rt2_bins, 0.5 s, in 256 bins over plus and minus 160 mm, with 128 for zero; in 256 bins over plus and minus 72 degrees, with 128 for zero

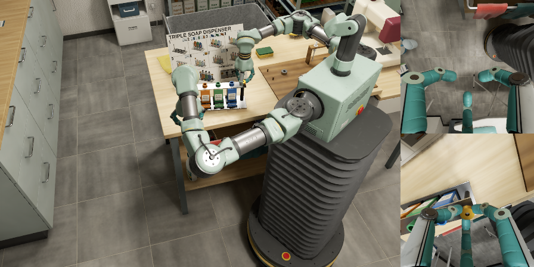R 504 -46 135, 0 0 -100, -100 -1 0, 19, tips 0 -18 144, 16 8 144, -16 6 144. L 321 460 314, 0 0 -100, 0 -100 0, 44, tips 0 30 132, 26 -15 133, -26 -15 133. Base. Camera -363 997 1231, 51 -44 -74, -68 -73 -4

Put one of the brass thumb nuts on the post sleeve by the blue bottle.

0 128 128 127 128 128 23 226 128 128 128 128 128 128 128 129 127 128 128 128 128 128 128 177 128 128 128 128 128 128 128 128 128 128 128 128
